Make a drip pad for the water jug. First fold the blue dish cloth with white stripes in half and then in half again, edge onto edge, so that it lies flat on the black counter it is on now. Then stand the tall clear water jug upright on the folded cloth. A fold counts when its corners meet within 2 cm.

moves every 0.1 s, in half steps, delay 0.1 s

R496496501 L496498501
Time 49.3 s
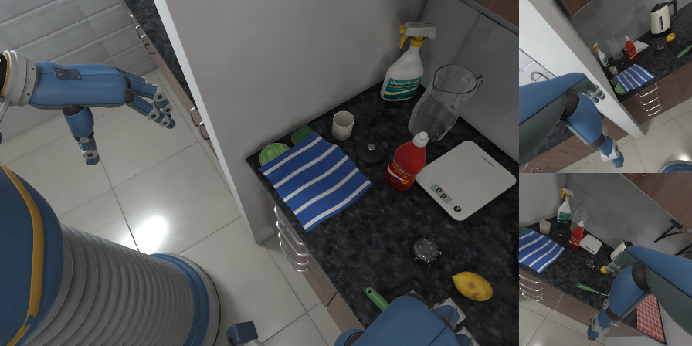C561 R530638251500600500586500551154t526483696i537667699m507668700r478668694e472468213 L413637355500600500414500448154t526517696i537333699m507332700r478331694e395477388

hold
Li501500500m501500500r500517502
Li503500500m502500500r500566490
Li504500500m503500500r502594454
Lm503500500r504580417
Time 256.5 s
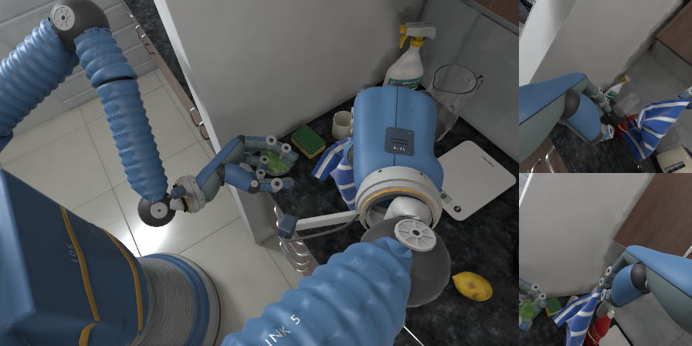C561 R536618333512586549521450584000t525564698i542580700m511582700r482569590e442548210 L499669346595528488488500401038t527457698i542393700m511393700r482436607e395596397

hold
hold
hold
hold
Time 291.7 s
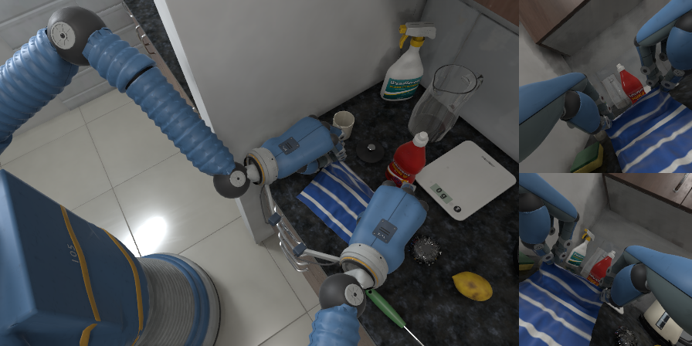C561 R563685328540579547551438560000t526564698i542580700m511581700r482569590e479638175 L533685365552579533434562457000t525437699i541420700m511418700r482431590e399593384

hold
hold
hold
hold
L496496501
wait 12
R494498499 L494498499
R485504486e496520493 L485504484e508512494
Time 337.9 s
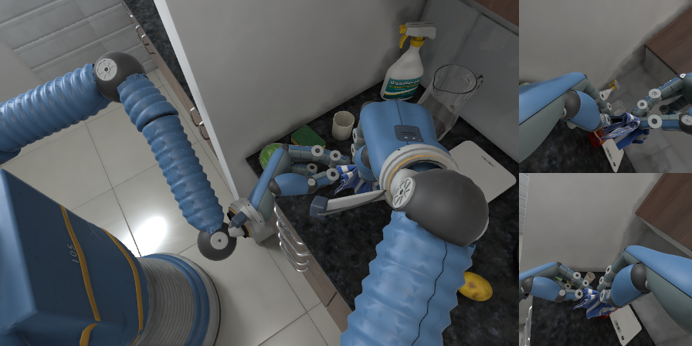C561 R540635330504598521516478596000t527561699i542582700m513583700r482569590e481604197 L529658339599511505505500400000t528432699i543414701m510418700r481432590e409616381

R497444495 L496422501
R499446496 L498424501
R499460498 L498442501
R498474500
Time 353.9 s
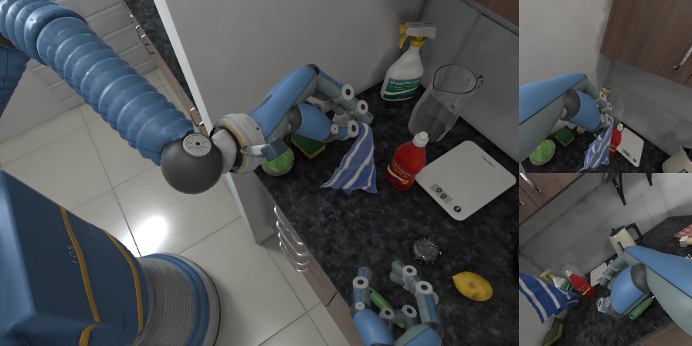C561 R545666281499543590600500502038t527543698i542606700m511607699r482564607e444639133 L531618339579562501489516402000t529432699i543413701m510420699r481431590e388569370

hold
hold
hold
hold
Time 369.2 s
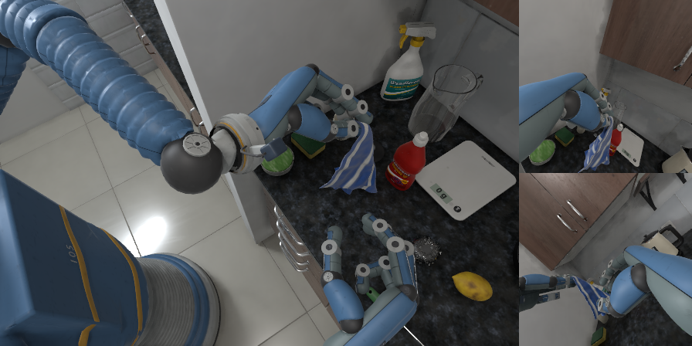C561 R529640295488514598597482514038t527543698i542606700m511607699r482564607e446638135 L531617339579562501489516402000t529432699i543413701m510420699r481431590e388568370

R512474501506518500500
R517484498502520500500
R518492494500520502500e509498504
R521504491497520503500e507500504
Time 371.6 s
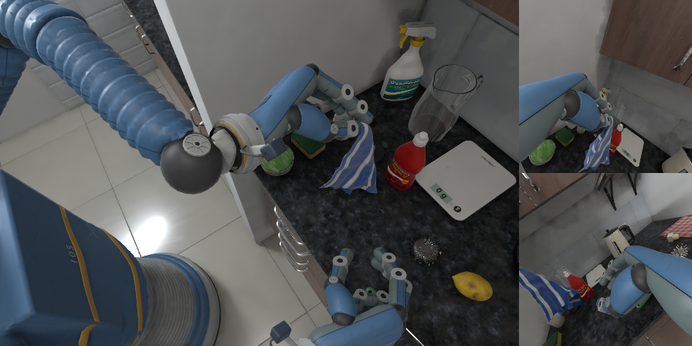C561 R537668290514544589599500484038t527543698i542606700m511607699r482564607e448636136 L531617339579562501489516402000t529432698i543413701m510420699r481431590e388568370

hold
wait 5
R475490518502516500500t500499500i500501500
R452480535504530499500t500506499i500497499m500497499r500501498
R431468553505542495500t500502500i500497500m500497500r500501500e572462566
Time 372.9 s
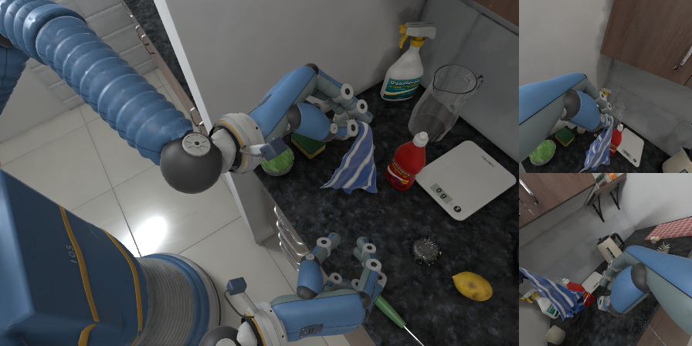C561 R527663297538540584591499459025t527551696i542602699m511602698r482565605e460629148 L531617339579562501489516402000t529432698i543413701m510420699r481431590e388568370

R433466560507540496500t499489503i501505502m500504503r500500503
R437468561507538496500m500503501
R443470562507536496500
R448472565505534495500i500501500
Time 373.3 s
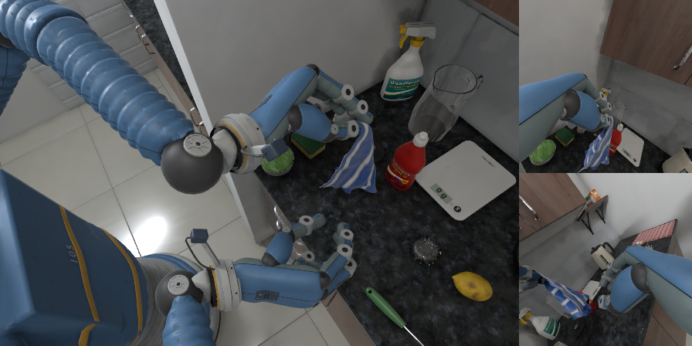C561 R518658305557535574579499439029t526549697i542603700m511603699r482565606e478620176 L531618339579562501489516402000t529432698i543413701m510420699r481431590e388568370

R459476566505530497500e542462686
R469480566503526497500e516426673
R478480563503522497500e489388658
R485480560503520497500e471374649 L496496499
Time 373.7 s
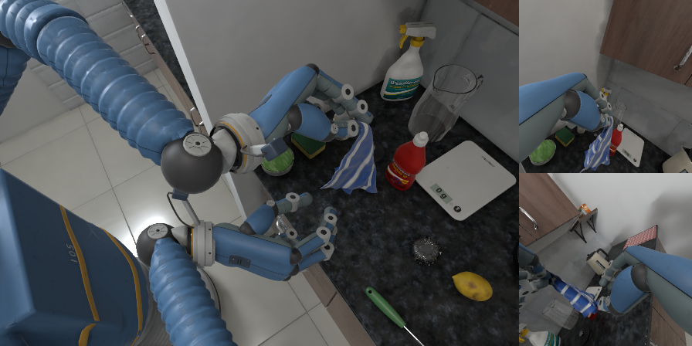C561 R513654314570532564567500426033t526545698i542604700m511604699r482565606e486613207 L531618339579562501489516402000t529432698i543413701m510420699r481431590e388568369

R498484551502518499500e463388621
R520496542500512500500e467416582
R536504530e469438548
R543508519e474448522
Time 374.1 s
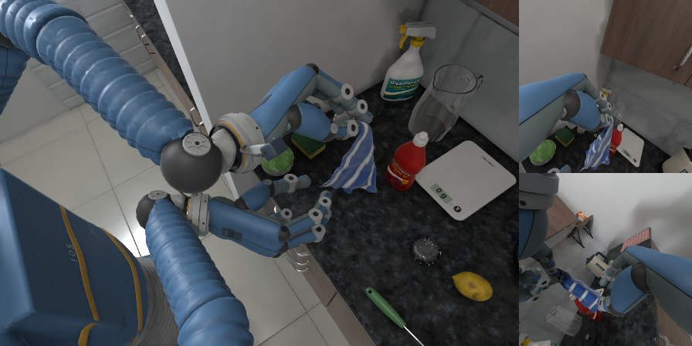C561 R513652322577529557559501420033t526545698i542604700m511604699r482565606e481594228 L531617339579562501489516402000t529432698i543413701m510420699r481431590e388568369

R538508512e476454515
R533506508e473454516
R525504506e478462513
hold
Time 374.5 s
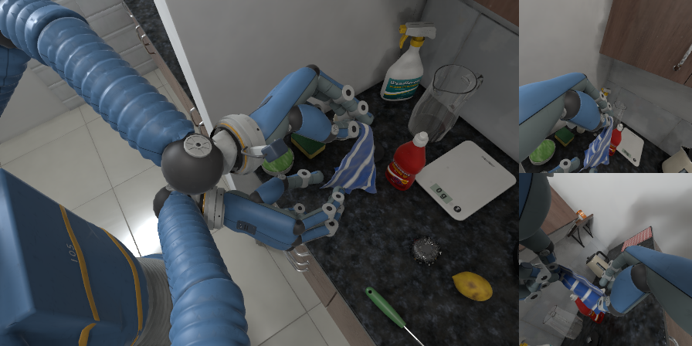C561 R520654325577529556559500419033t526545698i542604700m511604699r482565606e477586232 L531618338579562501489516402000t529432698i543413701m510420699r481431590e389568369

hold
hold
hold
L496496501
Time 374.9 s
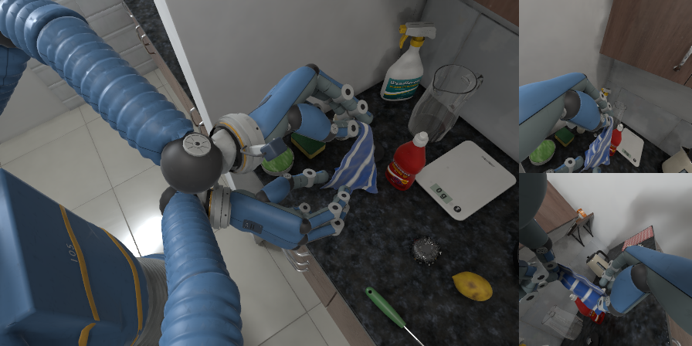C561 R522655325577530556559500419033t526545698i542604700m511604699r482565606e475583233 L531617339579562501489516402000t529432698i543413701m510420699r481431590e388568369

hold
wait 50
R502494500t500506500i500495500m500496500e497498505
R506492501e492490506
R506492501t500506500i500495500m500496500
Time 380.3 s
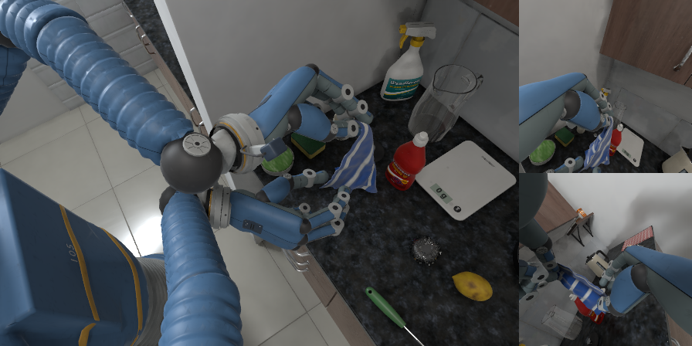C561 R522655325577530556559500419031t526546698i542603700m511603699r482565606e475582233 L531617339579562501489516402000t529432698i543413701m510420699r481431590e388568369

Rt500505500i500495500m500496500
Rt500504500i500495500m500496500
Rt500504500i500495500m500496500
Rt500504500i500495500m500496500
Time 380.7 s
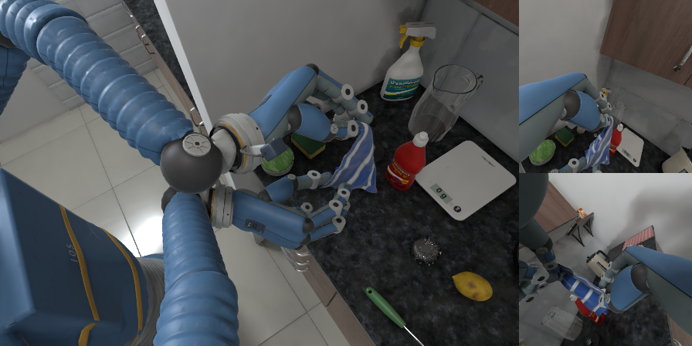C561 R523655325577530556559500419017t527554698i542596700m511598699r482565606e474580233 L531617339579562501489516402000t529432698i543413701m510420699r481431590e388568369

Rt500505500i500495500m500496500
Rt500505500i500494500m500496500
Rt500505500i500494500m500496500
Rt500505500i500494500m500496501
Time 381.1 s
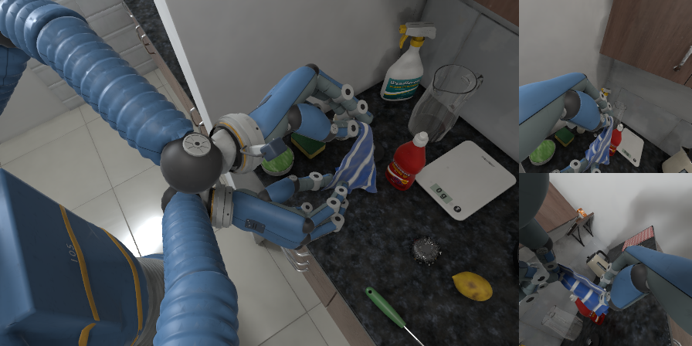C561 R523655325577530556559500419007t527559698i542590700m511593699r482565606e474580233 L531617339579562501489516402000t529432698i543413701m510420699r481431590e388568369

R498496501t500505500m500496501
Rt499505500i500494500m500495500
Rt499505500m500494500
Rt500506499i499495499m500494499
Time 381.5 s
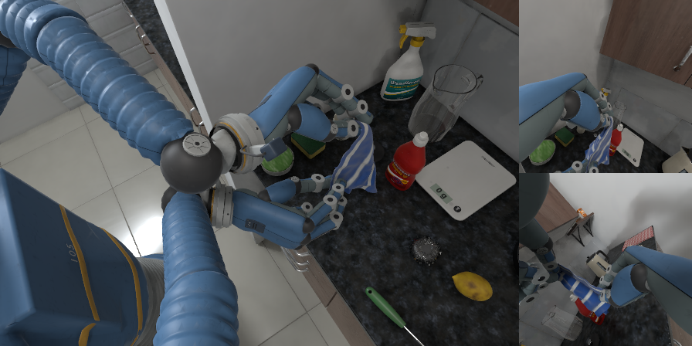C561 R523654326577530556559500419000t527564699i542585701m511588700r482565606e474580233 L531617339579562501489516402000t529432698i543413701m510420699r481431590e388568369

Rt500504499m500494499
Rt502515495i498491497m499494497r500500498
Rt503527490i496485494m499489493r500500495
Rt505538485i495481492m498484491
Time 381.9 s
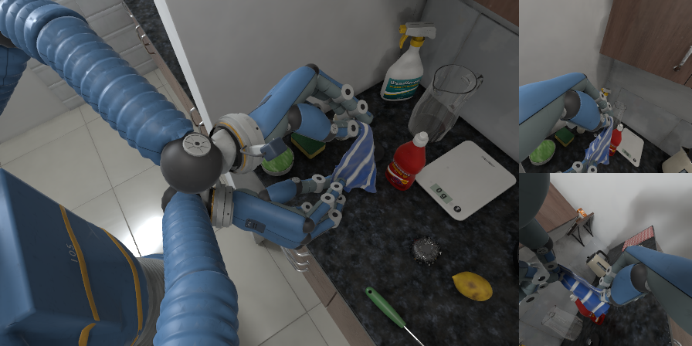C561 R523654326577530556559500419000t526564699i542583701m511584701r482565606e474580233 L531617339579562501489516402000t529432698i543413701m510420699r481431590e388568369

Rr500500495
Rr500500495
hold
Rr500501496
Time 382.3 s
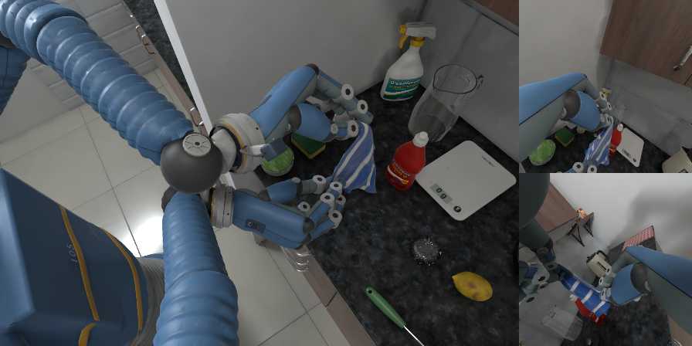C561 R523654326577530556559500419000t526566698i543582700m510584700r482565599e474580233 L531617339579562501489516402000t529432698i543413701m510420699r481431590e388568369

Rr500501496
Rr500501496
Rr500501496
Rr500501497
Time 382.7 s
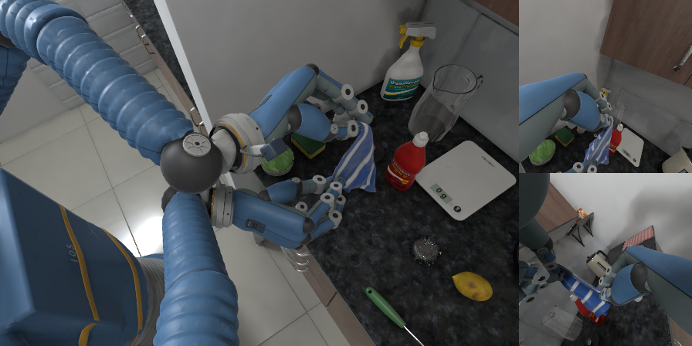C561 R523654326577530556559500419000t526566698i543582700m510584700r482566594e474580233 L531617339579562501489516402000t529432698i543413701m510420699r481431590e388568369

Rr500502497
Rr500502498
hold
hold
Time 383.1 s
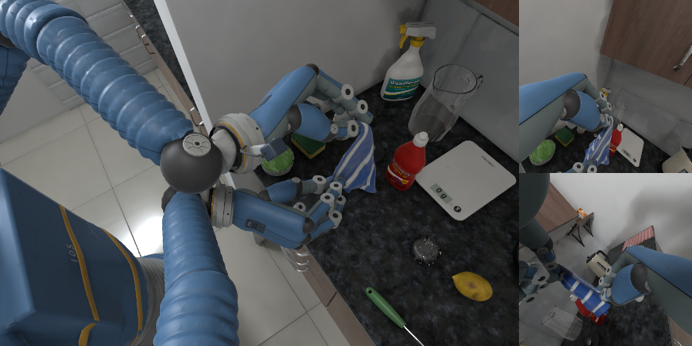C561 R523654326577530556559500419000t526566698i543582700m510584700r482568590e474580233 L531617339579562501489516402000t529432698i543413701m510420699r481431590e388568369

hold
hold
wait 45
R500494494491492494500 L493498502504502501500
R503492488480482489500 L492500506506504501500
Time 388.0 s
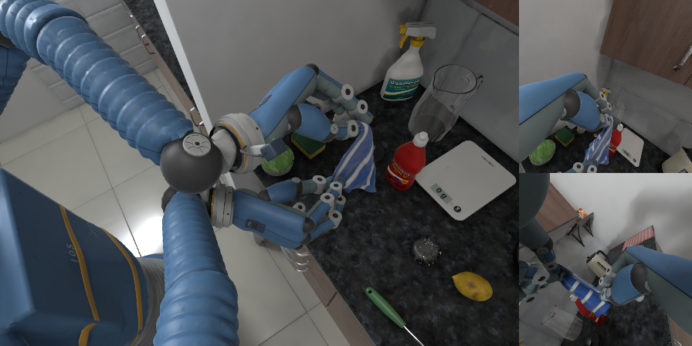C561 R523654326577530556559500419000t526566698i543582700m510584700r482569590e474580233 L531617339579562501489516402000t528432698i543413701m510419699r481431590e388568369

R504492483473472485500 L490500508509506504500
R505492481469468484500 L488502507509506504500
R507492481469468482500 L486502507509506504500
R506490483468468482500 L488502507509506504500
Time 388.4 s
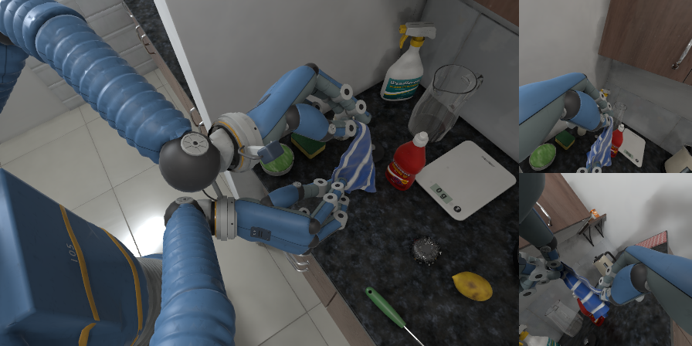C561 R524654324572532562568487428000t526567698i543582700m510584700r482569590e472577227 L530618340578563502486520403000t528432698i543413701m510419699r481431590e387567370

R506492483468470482500 L487502509509506504500
R506490485468470482500 L487502509509508504500
R506490485469470482500 L487502509509506504500
R506490483469470484500 L488502507509506504500
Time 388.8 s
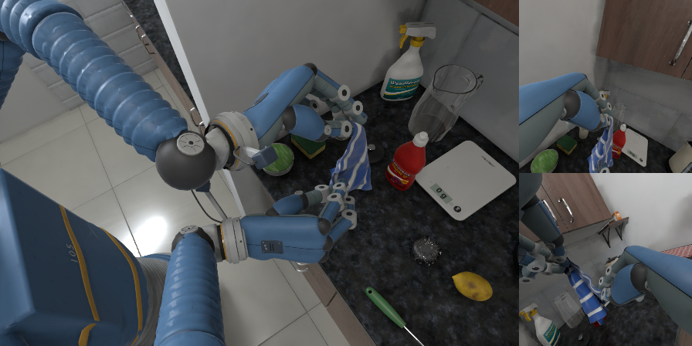C561 R526653322564536568577468445000t526567698i543582700m510584700r482569590e469573218 L529619341576565502482525405000t528432698i543413701m510419699r481431590e386566372

R506490483469470484500 L488504507509506504500
R506490483467470483500 L488504507509506504500
R506490485468470482500 L488502507509506504500
R506488485468470482500 L486502507509506504500
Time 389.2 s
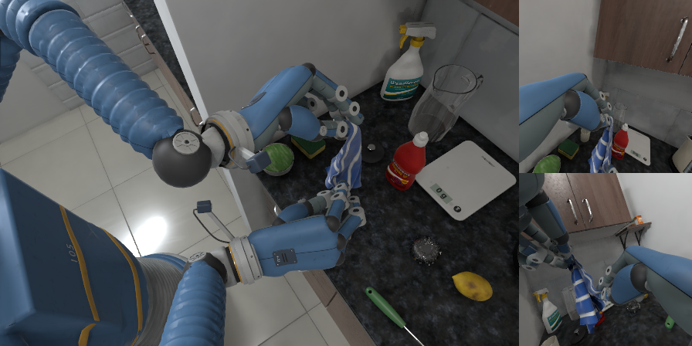C561 R527653320555543572581453466000t525567698i543582700m510585700r482569590e464568207 L528620342575566503478529407000t528432698i543413701m510419699r481431590e385565374

R504488484468470482500 L486502507509506504500
R506488485469470482500 L486502507509508504500
R506488485469470482500 L488502507509508504500
R507490487469470482500 L488502507509508504500
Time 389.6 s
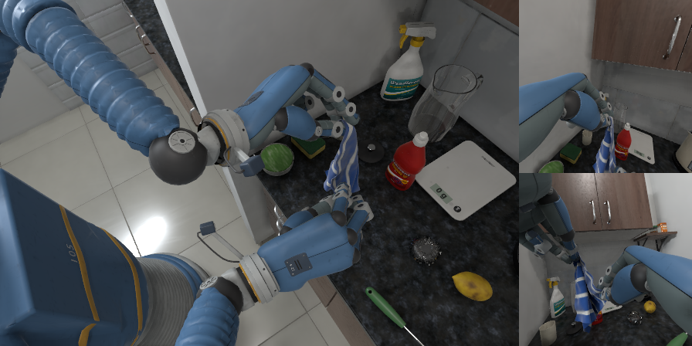C561 R528652318547550573580440490000t525567698i543582700m510585700r482569590e458565197 L526621343573568504474534409000t528432698i543413701m510419699r481431590e383564375

R508488485468470482500 L488504507509506504500
R508488485468470482500 L486506507511508505500
R508488485467470483500 L480512505518512509500
R507488487467470483500 L474518506528520513500
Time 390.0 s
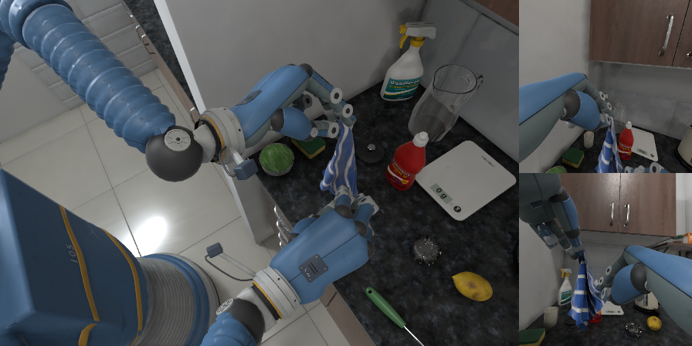C561 R529651316540558571573433514000t525568698i543582700m510585700r482569590e452562189 L524622344572569505469538413000t528432698i543413701m510419699r481431590e381563377

R507488487469470482500 L468526504535524517500
R507488487469470482500 L466530504537526518500
R507486487471470482500 L466532504539526518500
R509486488473474483500 L467532500537526518500
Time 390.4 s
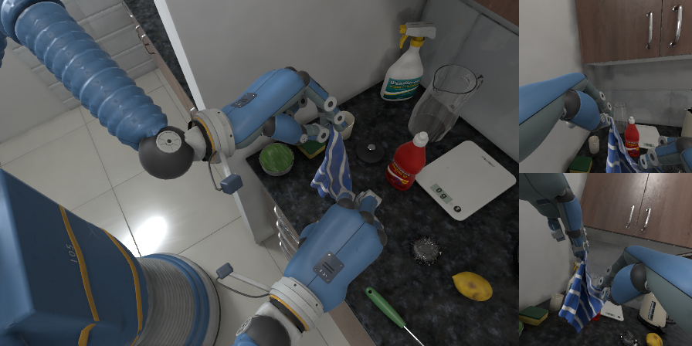C561 R530651314534567566562431538000t525568698i543582700m510585700r482569590e448562182 L520627345567573509456549424000t528432698i543413701m510419699r481431590e378560379

R509486488475476485500 L465534499539526518500
R509484490479478486500 L463536499537526518500
R508482492481478487500 L463534499539526518500
R509482490481480487500 L463536499537526518500
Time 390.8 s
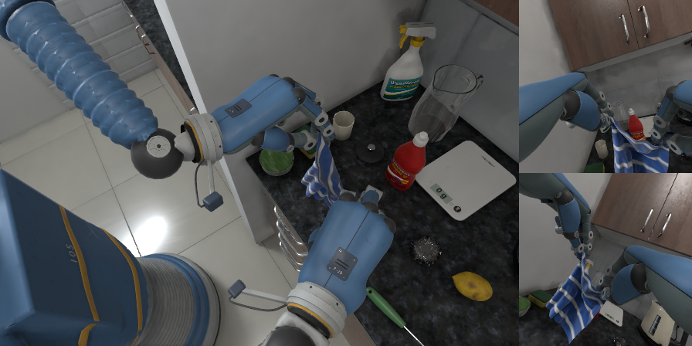C561 R531650312530574560549434557000t525568698i543582700m510585700r482569590e447566174 L515632345562577515442558444000t528431698i543413701m510419699r481431590e374557380

R509482490482488489500 L466534498533522517500e494496500
R504482491486494490500 L468532496527514515500e501498494
R500482494491506494500e487464528 L470530497518502511500
R497484495497514497500 L474526498511492507500
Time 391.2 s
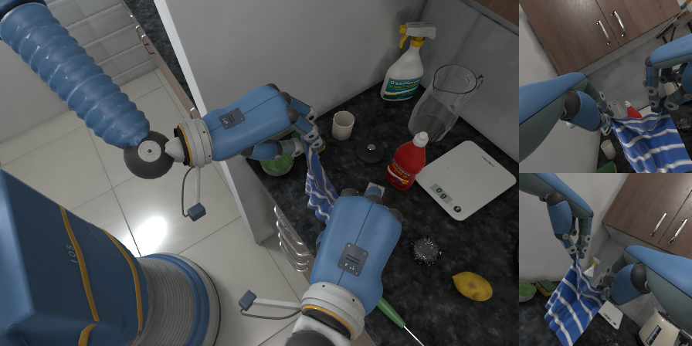C561 R533648310529578555540438568000t525568698i543581700m510585700r482569590e448573166 L510638345558578523430562464000t528431698i543413701m510419699r481431590e371555380

R499484496499524498500 L477526494503484503500
R499486496500530500500 L477526492502478500500
R501486494499530498500 L478526490500478500500
hold
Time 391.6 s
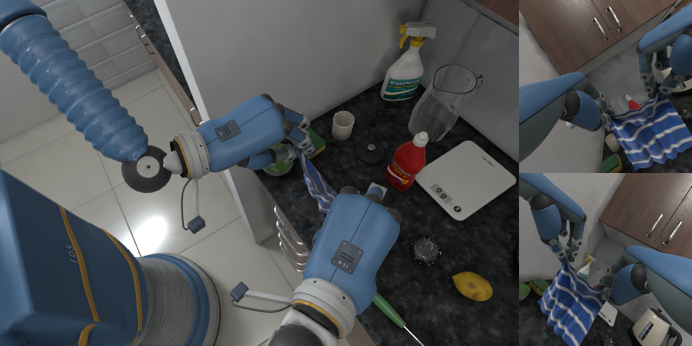C561 R533646309535578551545438564000t525568698i543582700m510585700r482569590e441559177 L506643344554579529431562462000t528431698i543413701m510419699r481431590e373555374

R501492496496512499500 L489508495
L494500499501496502500
hold
hold
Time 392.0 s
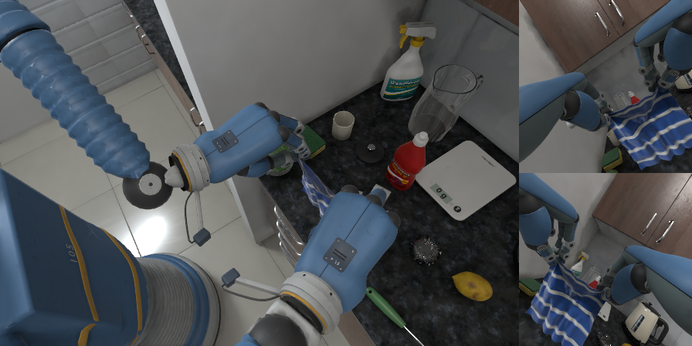C561 R534645307540579547551438560000t525568698i544582700m510585700r482569590e435549188 L504646344552579533434562457000t528431698i543413701m510419699r481431590e376556370

L496496501500500500500
R496496501
hold
hold
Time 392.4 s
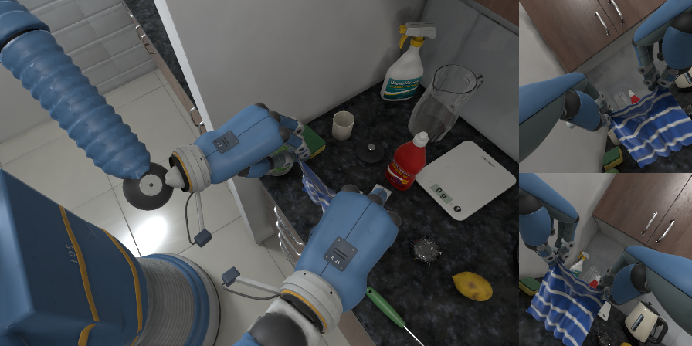C561 R534645307540579547551439560000t525568698i544582700m510585700r482569590e435548189 L504646344551579534434561457000t528431698i543413701m510419699r481431590e376556369

hold
hold
hold
hold
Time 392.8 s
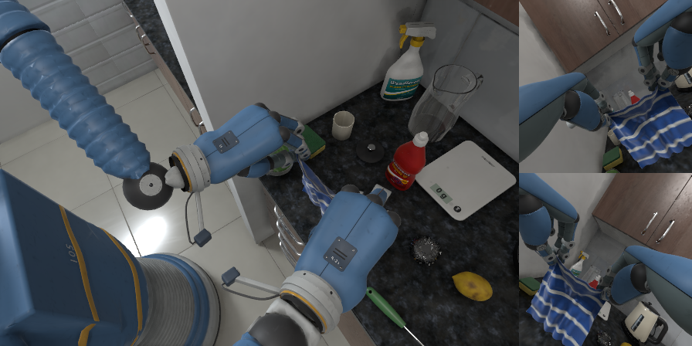C561 R534645307540579547551439560000t525568698i544582700m510585700r482569590e435549189 L504646344551579534434561457000t528431698i543413701m510419699r481431590e376556369

hold
hold
hold
R499496498 L495496505
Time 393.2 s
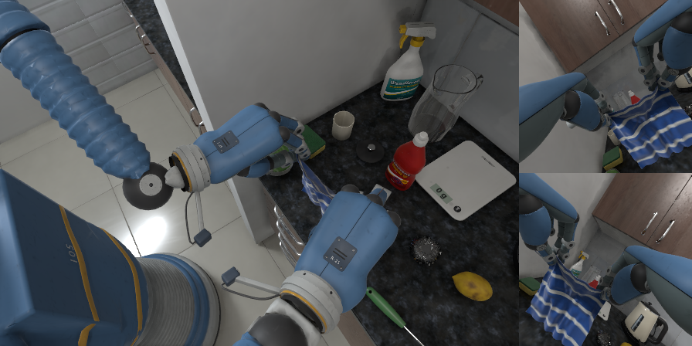C561 R534645307540579547551439560000t525568698i544582700m510585700r482569590e435549189 L504646344551579534434561457000t528431698i543413701m510419699r481431590e376556369

R501496494 L494496507
R502496490 L491496510
R504496491 L489496510
R502496492 L492498508
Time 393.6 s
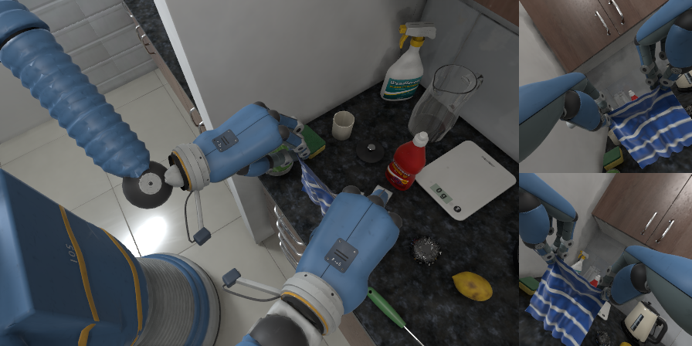C561 R535645307540579547551439560000t525568698i543582700m510585700r482569590e435549188 L504646344551579534434561457000t528431698i543413701m510419699r481431590e376555370

hold
hold
L495496503
hold
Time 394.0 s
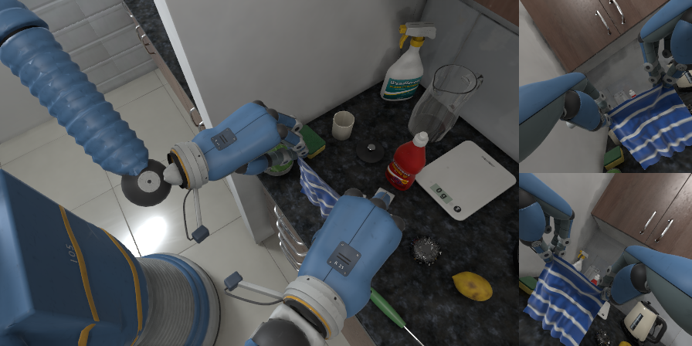C561 R535645306540579547551439560000t525568698i544582700m510585700r482569590e435550187 L503646345551579533434561457000t528431698i543413701m510419699r481431590e375555371

hold
hold
hold
hold
hold
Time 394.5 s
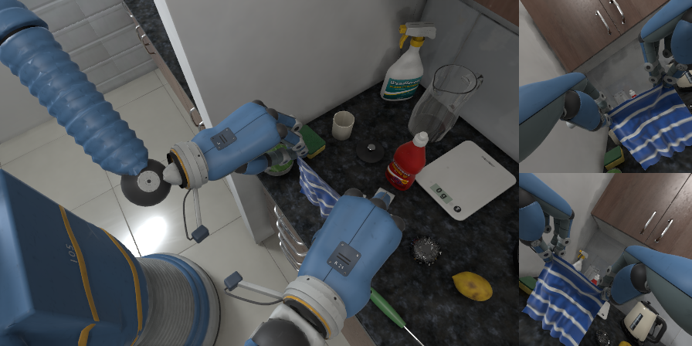C561 R535645306540579547551439560000t525568698i544582700m510585700r482569590e435550187 L503646345551579533434561457000t528431698i543413701m510419699r481431590e375555371

hold
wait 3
R484502492 L482504489
R469508482 L469510478
R456516470 L456516468
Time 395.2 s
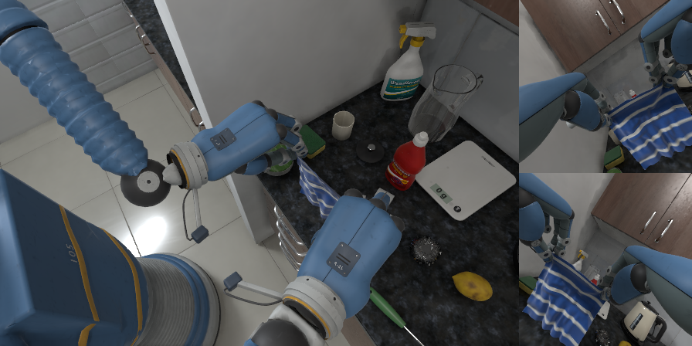C561 R535646305540579547551439560000t525568698i544582700m510585700r482569590e435550187 L503646345551579533433561457000t528431698i543413701m510419699r481431590e375555371

R453520467 L455518466
R459528473 L462526472
R471538482 L474536481
R486546497 L490544498
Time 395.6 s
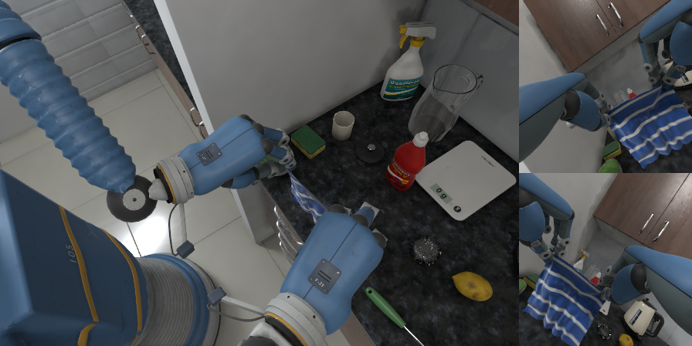C561 R528649300541578547551438560000t525568698i543582700m510585700r482569590e432549184 L496650339552579534434562457000t528431698i543413701m510419699r481431590e375554367

R502548509 L506546510
R516546518 L518544519
R527540525 L527542523
R537536534 L536540530
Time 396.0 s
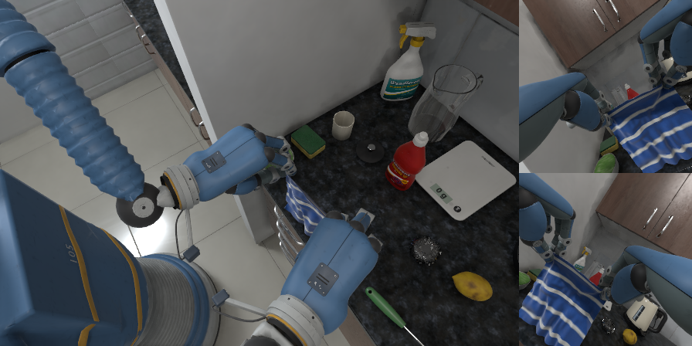C561 R529657301540579547551438560000t525568698i543582700m510585700r482569590e437551186 L497657341551579534434562457000t528431698i543413701m510419699r481431590e379557366

R544536540 L543536534
R549534543 L547536541
R550534546 L549534543e538546522
R549530543 L550534546
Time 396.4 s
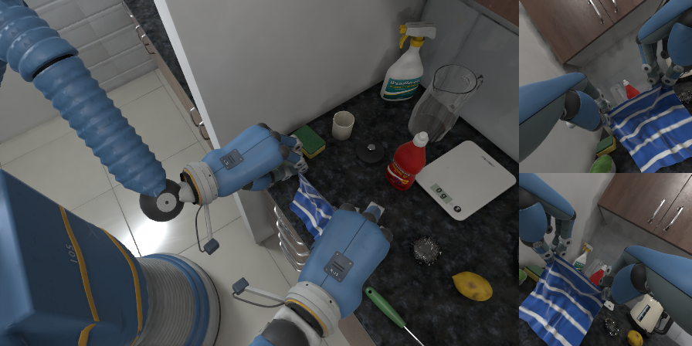C561 R536664307539579546551439561000t525568698i543582700m510585700r482569590e446555193 L505664346551579534433561457000t528431698i543413701m510419699r481431590e383562367

R547530543 L550530548
R549526543 L552528548
R551526542 L552524546
R553524542 L554524547
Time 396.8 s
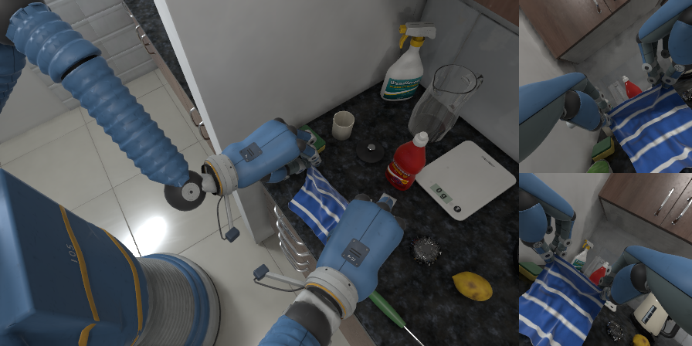C561 R545669314539580546551439561000t525568698i543582700m510585700r482569590e454559201 L513670353551579534433561457000t528431698i543413701m510419699r481431590e388568371

R555524543 L554524547
R555524545 L554524547
R554526547 L554524547
R554526547 L554524547
